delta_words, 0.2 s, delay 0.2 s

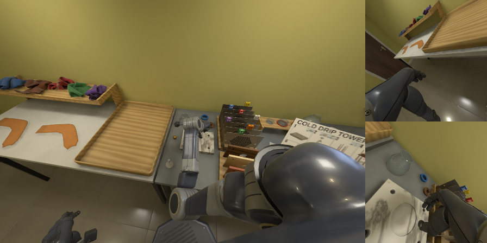R 122 602 478, 26 96 -4, 34 -6 94, 32, tips 15 23 124, 23 70 126, 6 70 126, -10 41 64, -21 39 59. L -383 608 29, -9 99 10, 67 13 -73, 96, tips 15 12 123, 21 -106 124, 4 -106 125, -13 -107 122, -28 -104 102. Base. Head -26 46. Camera 686, 0 72 70, 100 0 0

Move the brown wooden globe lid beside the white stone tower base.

R right 62 up 12 away 100 tipnear 2 ccw 13 tipleft 3 close 1t500500500i500500500m500500500r500499502l500500500 L right 0 B500500500 E500500
